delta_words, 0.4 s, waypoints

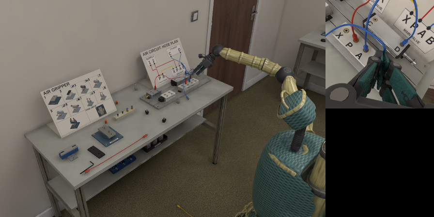R 261 1088 2046, -57 81 15, 26 0 96, 2. Base. Camera 2029, 0 57 82, 100 0 0

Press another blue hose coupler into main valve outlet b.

R right 0 close 2 B500500500
